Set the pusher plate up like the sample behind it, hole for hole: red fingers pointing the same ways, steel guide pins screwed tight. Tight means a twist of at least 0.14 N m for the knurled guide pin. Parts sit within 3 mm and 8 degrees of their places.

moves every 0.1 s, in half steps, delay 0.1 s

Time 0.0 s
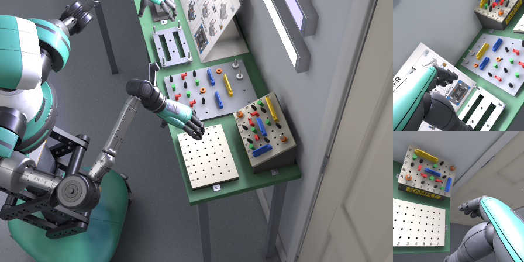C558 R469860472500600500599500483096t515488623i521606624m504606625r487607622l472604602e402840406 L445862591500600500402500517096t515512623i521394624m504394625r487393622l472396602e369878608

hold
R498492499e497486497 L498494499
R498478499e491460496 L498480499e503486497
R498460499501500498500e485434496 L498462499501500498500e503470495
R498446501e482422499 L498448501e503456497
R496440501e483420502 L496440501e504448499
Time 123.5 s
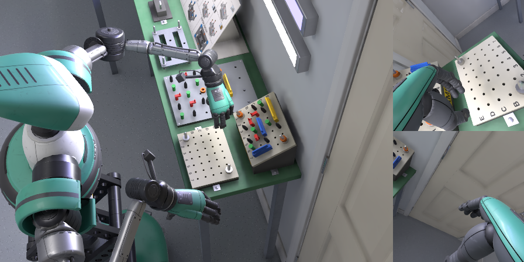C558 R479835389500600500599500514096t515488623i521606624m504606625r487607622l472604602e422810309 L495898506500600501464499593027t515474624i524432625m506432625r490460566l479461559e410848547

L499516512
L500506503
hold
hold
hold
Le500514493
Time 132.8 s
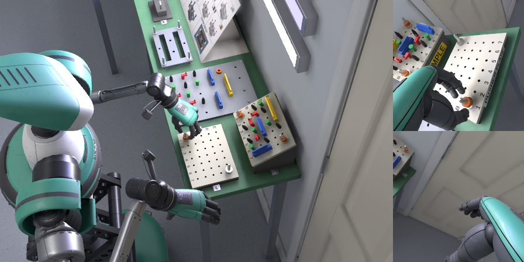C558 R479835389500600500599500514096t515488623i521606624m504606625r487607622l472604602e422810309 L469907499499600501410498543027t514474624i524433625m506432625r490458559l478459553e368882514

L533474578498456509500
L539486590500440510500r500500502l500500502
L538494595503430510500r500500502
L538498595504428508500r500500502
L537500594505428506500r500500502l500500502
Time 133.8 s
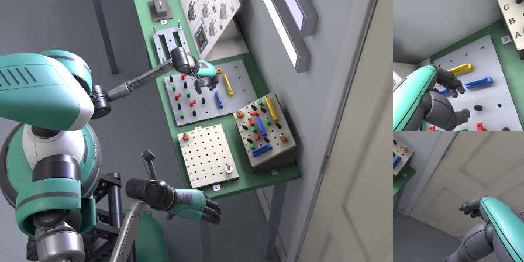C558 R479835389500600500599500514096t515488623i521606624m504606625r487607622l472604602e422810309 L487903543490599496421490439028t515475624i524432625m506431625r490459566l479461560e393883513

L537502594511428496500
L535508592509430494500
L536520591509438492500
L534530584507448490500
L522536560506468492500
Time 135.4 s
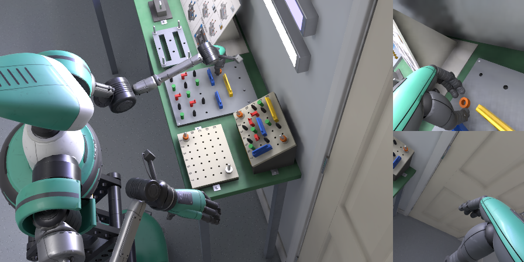C558 R479835389500600500599500514096t515488623i521606624m504606625r487607622l472604602e422810309 L498915573499600499478499402024t515472624i524434625m507433625r490459566l479461560e415875514

Lt500496500i500504500m500504500
Lt500496500i500504500m500504500
Lt500495500i500504500m500504500
Lt500499500i500504500m500505500
Lt500498499i499500500m499500500
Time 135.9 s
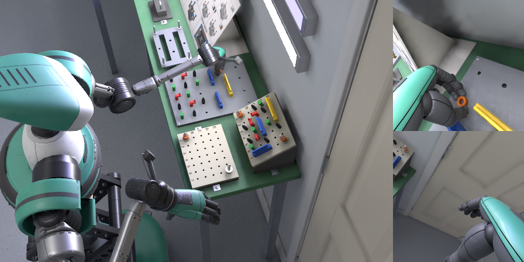C558 R479835389500600500599500514096t515488623i521606624m504606625r487607622l472604602e422810309 L499916573500600499478499402015t515469625i524439625m507438625r490459566l479461560e415875514

Lt501492498i499502499m499502499l500500499
Lt501487496i499503498m499503498r500500497l500500497
Lt501485495i499505498m500505497l501500497
Lt501487496i499506498r500500497
L500500500m500506498r500500497l501499497
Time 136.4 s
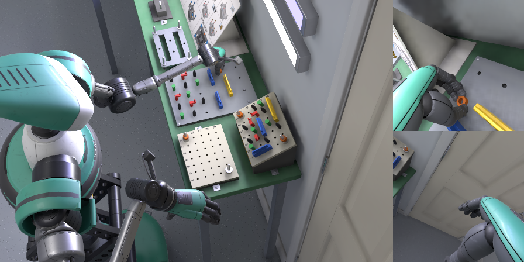C558 R479835389500600500599500514096t515488623i521606624m504606625r487607622l472604602e422810309 L499916573499600499478499402011t515466624i524440625m506439625r490459563l479461557e415875514

L500496500t501489497i499507498
L500492500r500500497
L501480498r500500497l500500498
L501466496501502498500
L501442478500510497500r500499497l500500498
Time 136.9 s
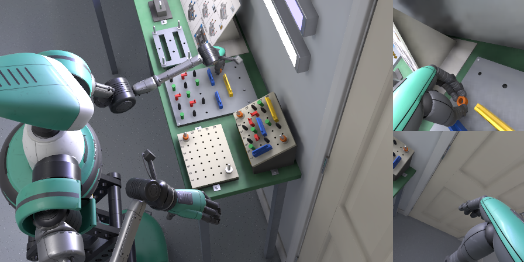C558 R479835389500600500599500514096t515488623i521606624m504606625r487607622l472604602e422810309 L499915573499600499478499402011t515466624i524440625m506440625r490460560l479460554e415875514

L502424458501522496500
L502422431502536494500
L504434410502548494500r499499499l500499499
L504452395504556495500
L507464389505560494500e456520492
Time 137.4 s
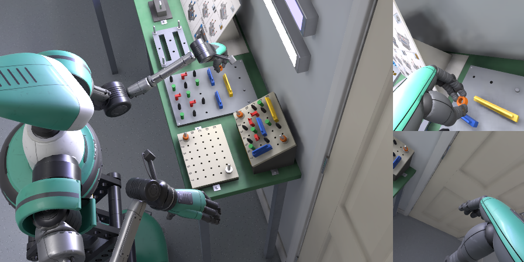C558 R479835389500600500599500514096t515488623i521606624m504606625r487607622l472604602e422810309 L499898560504600500457502410010t515466624i524440625m506440625r490459557l479460552e410879512

L506476386504560495500r500499499l500499499e456518494
L506484384505560496500
L506492384504558498500
L507494382504558498500
L507498382504560501500
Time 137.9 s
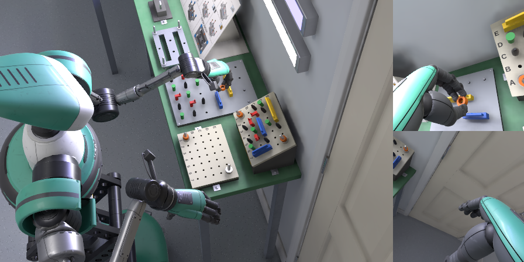C558 R479835389500600500599500514096t515488623i521606624m504606625r487607622l472604602e422810309 L501892532508600503418508443010t515466624i524440625m506440625r490457556l478458551e400883510

L507500382503560502500
L507500385503560502500
L509500383502560504500
L509500383504560505500
L507502382502558507500
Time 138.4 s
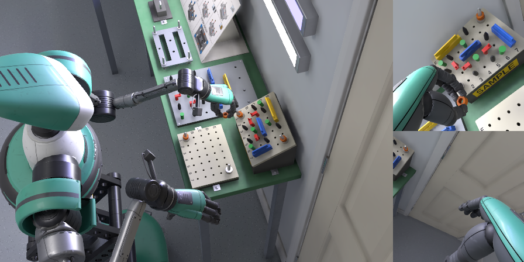C558 R479835389500600500599500514096t515488623i521606624m504606625r487607622l472604602e422810309 L503892503507600503401508491010t515466624i524440625m506440625r490457556l478458551e400883509

L507506382500558507500
L509514383498554509500
L508528393498542509500
L506538406497530508500e526494482
L503540437496516505500e514494501
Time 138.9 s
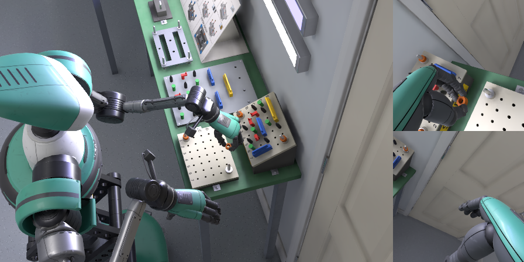C558 R479835389500600500599500514096t515488623i521606624m504606625r487607622l472604602e422810309 L505895474501600502407500536010t515466624i524440625m506440625r490457556l478458551e409881506

L503534470e504496508
L500522493
L500510500
hold
hold
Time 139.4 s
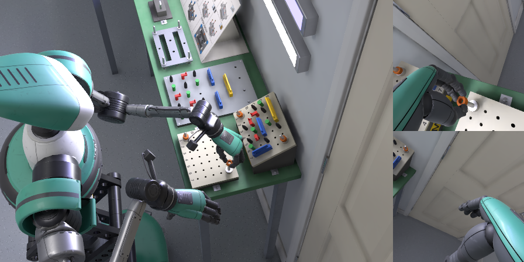C558 R479835389500600500599500514096t515488623i521606624m504606625r487607622l472604602e422810309 L505902465499600501410499543010t515466624i524440625m506440625r490457556l478458551e410880506

L498502499
L497508500
L497516500
L499524502
L500530500
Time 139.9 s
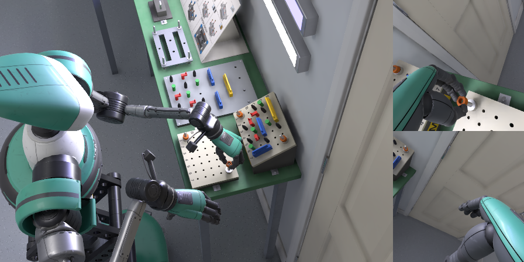C558 R479835389500600500599500514096t515488623i521606624m504606625r487607622l472604602e422810309 L505905465499600501410499543010t515466624i524440625m506440625r490457556l478458551e410881506

L500532500
L500528500
L500520500
L499512502
hold
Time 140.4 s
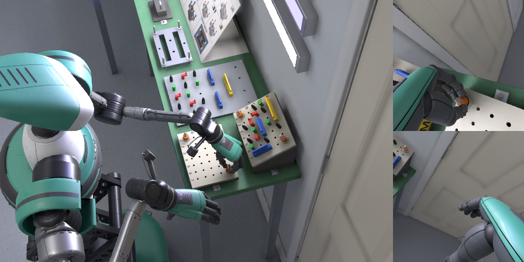C558 R479835389500600500599500514096t515488623i521606624m504606625r487607622l472604602e422810309 L505911465499600501410499543010t515466624i524440625m506440625r490457556l478458551e408882505

L500500500
hold
Lt500492497i498505498m500504498
L500500500500502500500t500497499i499502499m500501499
L500500500500504500500t500501500i500499500m500499500
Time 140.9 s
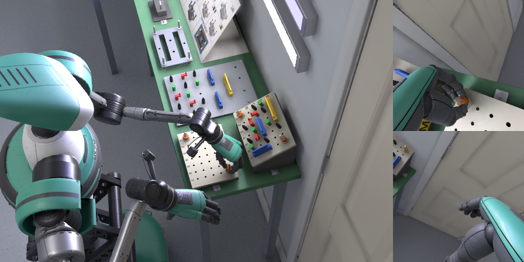C558 R479835389500600500599500514096t515488623i521606624m504606625r487607622l472604602e422810309 L505912465499600501410499543011t515466624i524440625m506440625r490457556l478458551e407882505

Lt500501500i501498500m500498500
Lt500502500i500498500m500498500
L500498500t500502500i500498500m500497500
L500494500t500506500i500494500m500494500r500501502l500501501
L501482498i500494500r500503503
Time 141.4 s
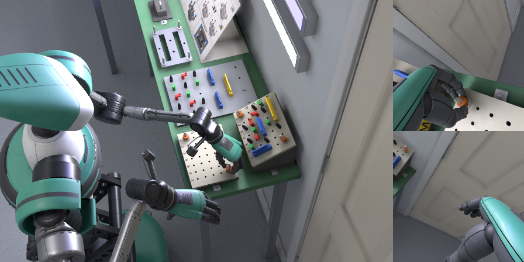C558 R479835389500600500599500514096t515488623i521606624m504606625r487607622l472604602e422810309 L505912465499600501410499544017t514469624i524437625m506437625r490457556l478458551e408882506

L502464501r500502506l500501504
L500442507r500501504
L499426522500496500500t501496500i500501500m501502500r500500507l501501507
L496430555500486500500i500503500m501504500
L492448590499478502500l501501504
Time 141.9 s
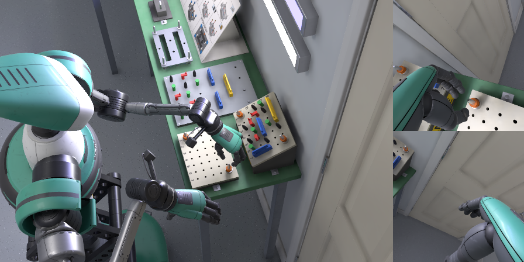C558 R479835389500600500599500514096t515488623i521606624m504606625r487607622l472604602e422810309 L505899468500600501410500543024t515472624i524433625m506433625r490460564l478460557e410880507

L488470614500470500500i500503500
L488484622500466500500t500497499i499500500
L487494623500464500500t500493498i499502499m499502499r500499498l500500498
L488498622500464500500t500501500i500499500m500499500r500499500l500500501
L489502623501464498500t500498500i500501500m500501500l500500499
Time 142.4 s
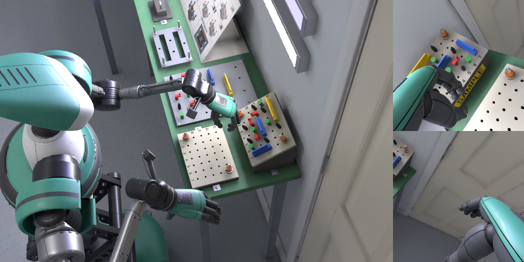C558 R479835389500600500599500514096t515488623i521606624m504606625r487607622l472604602e422810309 L502893497500600500401500516014t515466623i523436624m506437624r490459565l479461558e404879517

L489508623501462498500t501495499i500503500m500503500r500500498l500499498e471498518
L489516623500462500500t501490497i499505499m500505498l501500497
L487524619500464500500t500504501i500499501m500499501r500501501l500500501
L489540607503470500500t499508502i500498501r500500502l500500502
L491554591503476500500i501498501l500500502
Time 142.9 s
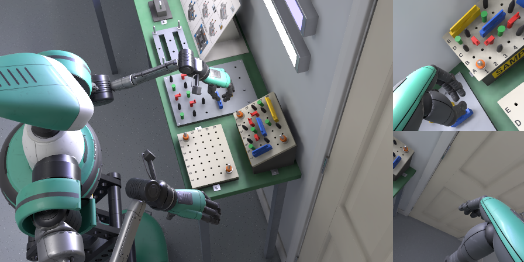C558 R479835389500600500599500514096t515488623i521606624m504606625r487607622l472604602e422810309 L499897528501600499401501484010t516464623i523438625m506439624r490460565l479461558e396878522

L495552559503486500500r500500501l500500501
L497542528501494498500
L500524507501498498500
hold
hold
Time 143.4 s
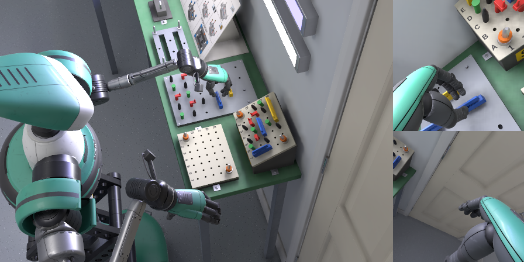C558 R479835389500600500599500514096t515488623i521606624m504606625r487607622l472604602e422810309 L498907539502600500403502475018t515470624i524437625m506437625r490460566l478461559e392879523

hold
hold
L498512499
L498524499
L498532499
L500530500500502500500t500497500i500502500m500503500
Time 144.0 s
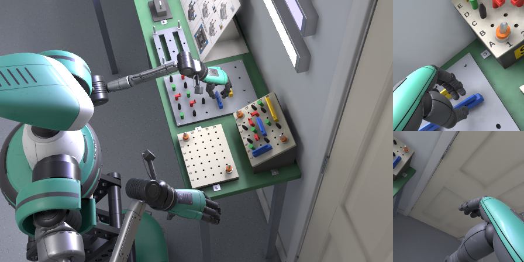C558 R479835389500600500599500514096t515488623i521606624m504606625r487607622l472604602e422810309 L498910538502600501403502475018t515470624i524437625m506437625r490460566l478461559e392879522

L500526500t500495500i500505500m500505500
L501518498t500495500m500506500
L500510500t500495500i500505500m500506500
Lt500501500i500505500m500501500
Lt500498499i499501500m500502499
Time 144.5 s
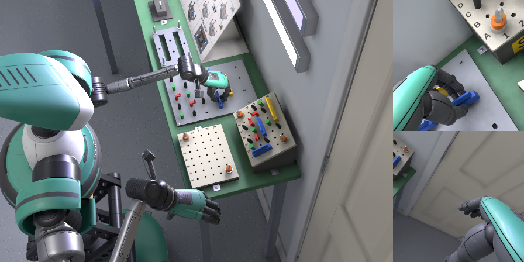C558 R479835389500600500599500514096t515488623i521606624m504606625r487607622l472604602e422810309 L498915539502600501403502476009t515466625i524441626m507442626r490460566l478461559e391880521

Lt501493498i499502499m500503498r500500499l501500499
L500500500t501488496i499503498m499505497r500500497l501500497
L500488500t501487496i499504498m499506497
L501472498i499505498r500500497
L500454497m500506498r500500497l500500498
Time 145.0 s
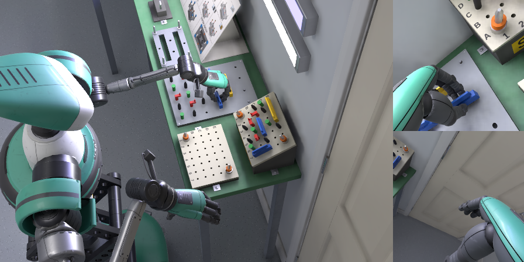C558 R479835389500600500599500514096t515488623i521606624m504606625r487607622l472604602e422810309 L498913538501600501403501476008t515465624i524442625m506442625r490460563l479461557e391880521

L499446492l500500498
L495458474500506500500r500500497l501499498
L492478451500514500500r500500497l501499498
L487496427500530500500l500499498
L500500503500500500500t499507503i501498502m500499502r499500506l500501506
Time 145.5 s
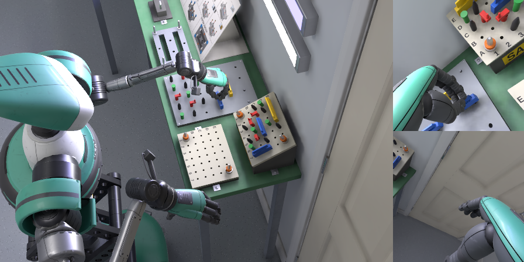C558 R479835389500600500599500514096t515488623i521606624m504606625r487607622l472604602e422810309 L497904531502600501402502482000t516456622i523446624m506447624r491460559l479460554e391879522

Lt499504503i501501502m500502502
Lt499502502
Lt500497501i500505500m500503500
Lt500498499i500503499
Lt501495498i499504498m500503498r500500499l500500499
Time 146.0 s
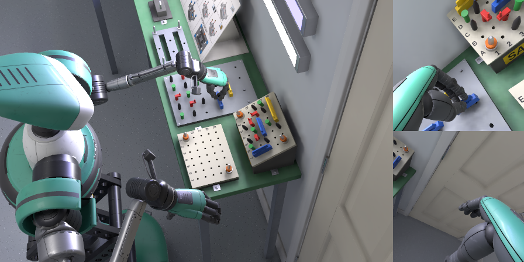C558 R479835389500600500599500514096t515488623i521606624m504606625r487607622l472604602e422810309 L497905534502600501402502480000t515459625i524447626m506449626r490460566l479461560e391879522

L502496504500496500500t501498499i499500499m500501499
L504494511500494500500t500505500i501493501m500494500r501500500
L506496515499492502500t500511501i501488501m500487500r500500501l500500501
L508500516500490503500t500512500i500488500m500487500
L506502512t500509500
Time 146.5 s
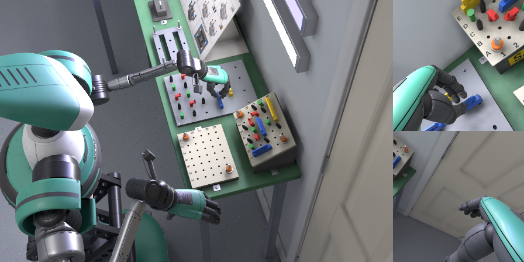C558 R479835389500600500599500514096t515488623i521606624m504606625r487607622l472604602e422810309 L498904536501600500403501476009t515465624i524441626m506441625r490460566l479461559e392879522

Lt500504500
hold
hold
L499510502500498500500
L499524502498496499500
L500534500
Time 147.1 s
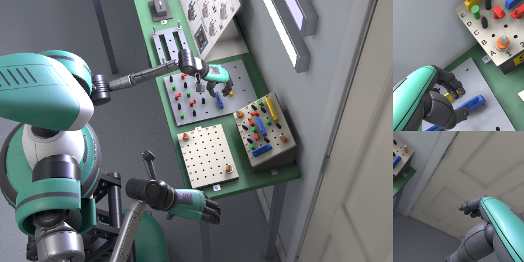C558 R479835389500600500599500514096t515488623i521606624m504606625r487607622l472604602e422810309 L499905537500600501404501473021t515471624i523435625m506435625r490460566l478461560e394879522

L500534500500498500500t500497500i500502500m500503500
L498526499t500495500i500504500m500505500
L498518499t500495500
L500510500t500495500i500504500m500505500
Lt500496500i500504500m500505500
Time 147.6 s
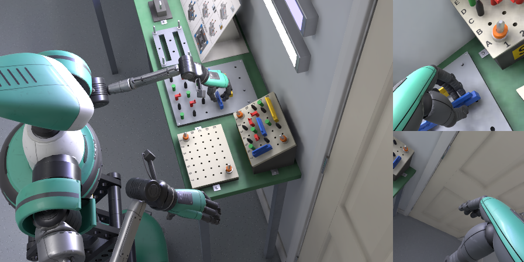C558 R479835389500600500599500514096t515488623i521606624m504606625r487607622l472604602e422810309 L498912537501600500404501472014t515467624i523438625m506439625r490460566l478461560e392880520

Lt500496500i500504500m500502500
Lt500501500i500504500m500499500
Lt500497499i500501500m500502499
Lt500493498i500502499m500505498r500500499l501500499
L500498500t501487496i499503498m500507497r500500497l501500497
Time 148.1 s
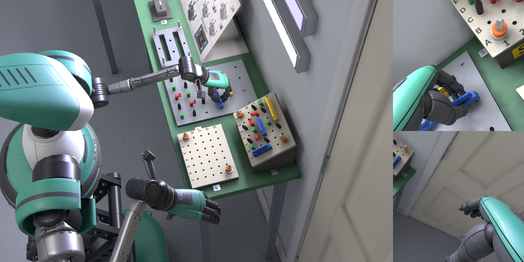C558 R479835389500600500599500514096t515488623i521606624m504606625r487607622l472604602e422810309 L499912537501600500404501472010t515467625i524442626m506441626r490460566l478461560e392880520

L500486500t501486496i499505498
L500470500t501487496r500500497l501500497
L498454499t501488496r500500497l501499497
L499446492500502500500
L495456471500508500500r500500497l500500498
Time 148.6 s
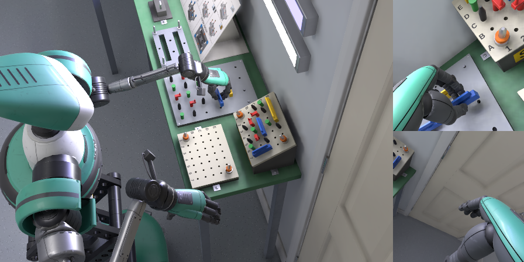C558 R479835389500600500599500514096t515488623i521606624m504606625r487607622l472604602e422810309 L498907537501600500404501472008t515464624i524442625m507442625r490460562l479461556e393879521

L491472446500518500500r500499497l500500498
L487490425500534500500
L484496412500550500500r500499497l500499498
L483500404500562500500
L484498402500566500500
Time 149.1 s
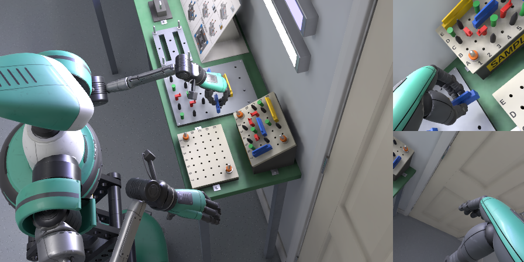C558 R479835389500600500599500514096t515488623i521606624m504606625r487607622l472604602e422810309 L496901522501600501400501494007t515464624i524442625m507442625r490459558l479460553e391879522

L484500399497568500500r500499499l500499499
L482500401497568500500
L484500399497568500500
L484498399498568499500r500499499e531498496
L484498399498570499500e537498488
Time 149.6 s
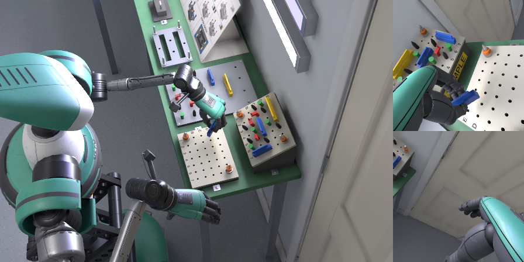C558 R479835389500600500599500514096t515488623i521606624m504606625r487607622l472604602e422810309 L492901497501600500413501550007t515464624i524442625m507442625r490458557l478459551e393877525

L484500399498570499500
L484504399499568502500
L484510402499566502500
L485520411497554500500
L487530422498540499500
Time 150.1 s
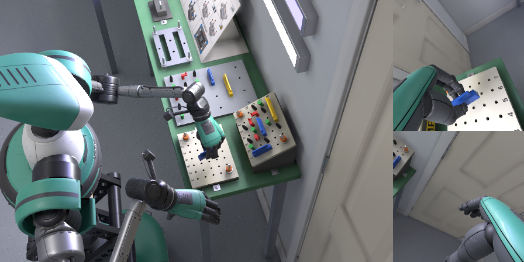C558 R479835389500600500599500514096t515488623i521606624m504606625r487607622l472604602e422810309 L488902472501600500456500590007t515464624i524442625m507442625r490458556l478459551e404877521

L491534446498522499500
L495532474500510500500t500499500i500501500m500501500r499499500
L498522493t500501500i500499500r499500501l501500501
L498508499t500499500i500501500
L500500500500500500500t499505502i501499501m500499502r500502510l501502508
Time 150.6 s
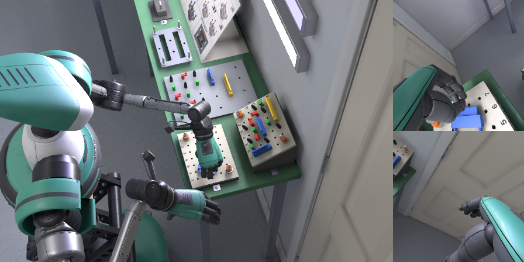C558 R479835389500600500599500514096t515488623i521606624m504606625r487607622l472604602e422810309 L486910460500600499475501597000t516457622i523445624m506447624r490457556l478458551e407878516

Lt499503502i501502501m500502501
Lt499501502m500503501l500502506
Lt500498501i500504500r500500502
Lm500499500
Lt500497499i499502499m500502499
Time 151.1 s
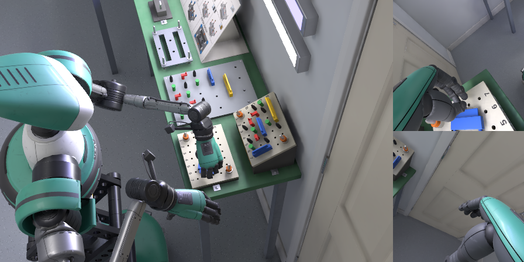C558 R479835389500600500599500514096t515488623i521606624m504606625r487607622l472604602e422810309 L486910460500600499475501597000t515459624i524447625m507448625r490459566l479461559e407878516

L499492502500492500500t500502499i500497500m500498500
L499482502500482500500t500514500i500486501m500486501
L500468503500458500500t500524501i501481501m501477501
L504458505500432500500t500524500i500478500m500478500
L507458513500418500500t500516500i500484500m499485500
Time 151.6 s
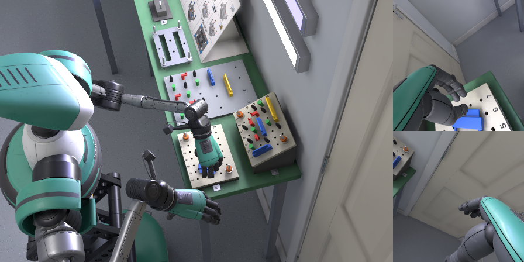C558 R479835389500600500599500514096t515488623i521606624m504606625r487607622l472604602e422810309 L486906460500600499462501592019t515470625i524437626m507436626r490460566l478461559e405878516

L511464518500418500500m499493499e468518476
L511480521502434501500
L509498517502458501500
L507506510503480500500
hold
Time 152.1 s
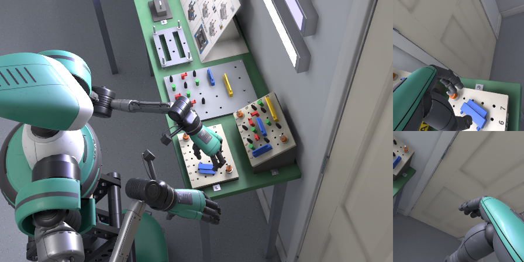C558 R479835389500600500599500514096t515488623i521606624m504606625r487607622l472604602e422810309 L488900465500600500416500555050t515486625i524421626m506421625r490460566l478461559e398882512

L500500500500498500500
hold
hold
Lt500501500i499498500m500501500
Lt500508501i497490501m499515493
L500500500t500517500i495481500m499528477
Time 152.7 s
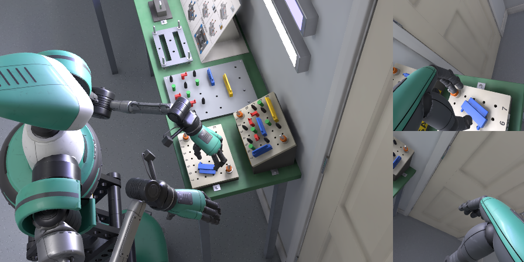C558 R479835389500600500599500514096t515488623i521606624m504606625r487607622l472604602e422810309 L488900465500600500414500552050t515486625i524420626m506421625r490460566l478461559e398882512

Lt500522499i494479499m500531459
Lt500519498i494484497m501520458
Lm501507477
Lm501503492
Lm500500496
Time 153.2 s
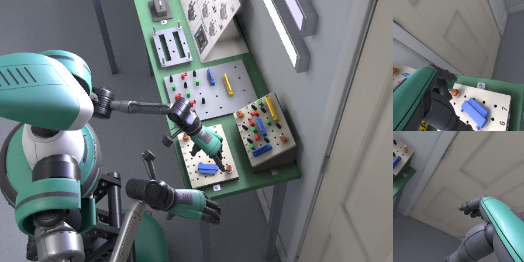C558 R479835389500600500599500514096t515488623i521606624m504606625r487607622l472604602e422810309 L488900465500600500414500552070t515511623i516395624m506456578r490460566l478461559e398882512

Lt500495501i500501500m500500496
L498496499505498496500t500491501i500506501
L498490499513492493500t500491501i500511501
L496496499529484485500t500493500
L493506500547476478500t500497500
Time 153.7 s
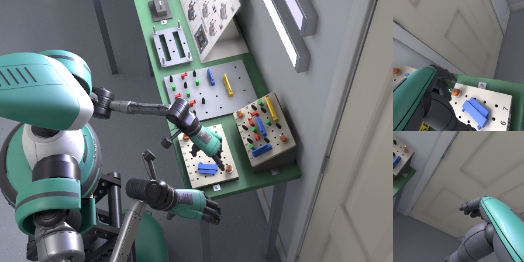C558 R479835389500600500599500514096t515488623i521606624m504606625r487607622l472604602e422810309 L488900465503600504413500550060t515504624i516401625m506456574r490460566l478461559e397882512

L491520498563468473500t500493501i500506501m500500499
L495526494575462471500t500498500i500502500m500501500
L497530490579462475500m500500501
L501528488576464480500m500500501
L502526491557474488500
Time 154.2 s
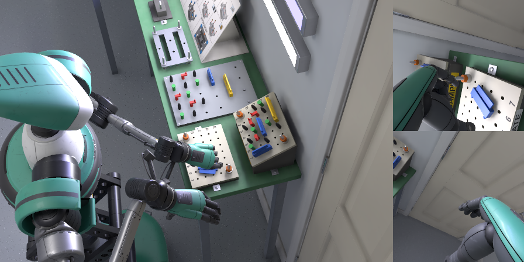C558 R479835389500600500599500514096t515488623i521606624m504606625r487607622l472604602e422810309 L487904467514581557403499524051t515498624i516409625m506457574r490460566l478461559e400884503

L502524494535484494500
L498518499517494498500i499500500
hold
L499500502502500501500
L500500500
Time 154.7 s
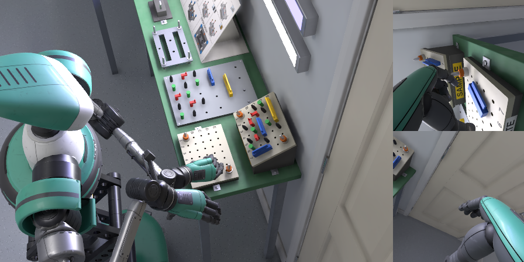C558 R479835389500600500599500514096t515488623i521606624m504606625r487607622l472604602e422810309 L487908466509560579401501511052t515499624i515408625m506457575r490460566l478461559e405884495

hold
L502504501
L500506503500498500500
L500514503
L500522500
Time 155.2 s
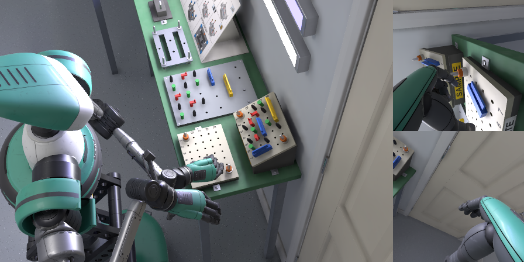C558 R479835389500600500599500514096t515488623i521606624m504606625r487607622l472604602e422810309 L488908466508560580401500510052t515499624i515408625m506457575r490460566l478461559e405884495

L500526500
L500524500
L500516500
hold
hold
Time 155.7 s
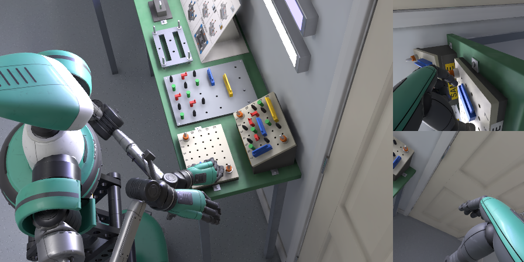C558 R479835389500600500599500514096t515488623i521606624m504606625r487607622l472604602e422810309 L488914467508560580400500510052t515499624i515408625m506457575r490460566l478461559e404885494

hold
L500500500
L500504500
L500508500
L499510502
L499508502
hold
